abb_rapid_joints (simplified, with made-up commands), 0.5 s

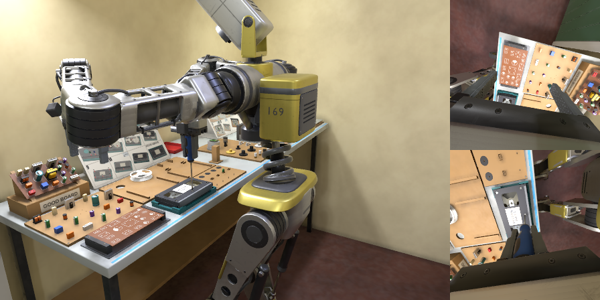R joints 96 0 -97 116 -87 82 -158, 242 63 968, 0 0 -100, -100 -5 0, 25. L joints 55 87 -41 122 96 -103 -55, 324 375 1041, 0 0 -100, 100 0 0, 110. Torso joints 436. Base. Camera -421 881 1304, 52 -80 -30, -84 -54 -2
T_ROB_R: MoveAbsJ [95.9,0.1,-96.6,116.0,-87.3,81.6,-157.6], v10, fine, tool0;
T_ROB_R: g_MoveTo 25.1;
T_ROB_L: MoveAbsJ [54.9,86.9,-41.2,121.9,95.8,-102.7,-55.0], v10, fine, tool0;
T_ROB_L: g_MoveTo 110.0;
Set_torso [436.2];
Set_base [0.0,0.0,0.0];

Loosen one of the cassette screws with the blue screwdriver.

T_ROB_R: MoveAbsJ [96.8,0.2,-96.8,116.3,-86.6,80.8,-96.2], v10, fine, tool0;
T_ROB_R: g_MoveTo 0.3;
T_ROB_L: MoveAbsJ [54.9,86.9,-41.2,121.9,95.8,-102.6,-55.0], v10, fine, tool0;
